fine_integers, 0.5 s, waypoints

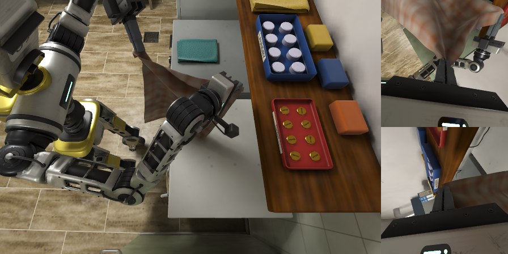R 630 -32 1297, 67 63 -40, -25 -32 -91, 2. L 365 54 1347, 28 -70 -66, 66 -36 66, 2. Camera 498 -315 1701, 1 37 -93, 100 0 1
63049,-3235,129727,-18883,7440,-5674,195,36544,5431,134745,20781,9771,-611,197

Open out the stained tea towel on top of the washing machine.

64143,2257,136809,-20129,3855,-7597,305,35463,5799,135066,18964,12963,-1923,0
